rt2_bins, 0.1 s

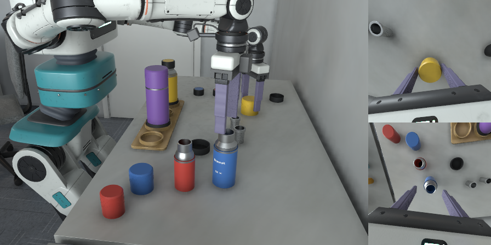R 540 -273 181, 0 0 -100, 25 97 0, 86. L 619 203 36, 0 0 -100, -52 86 0, 77. Base. Camera 552 -970 501, -15 89 -43, 99 16 0

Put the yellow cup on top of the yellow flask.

0 128 128 128 128 128 128 85 128 128 128 128 128 128 158 128 128 128
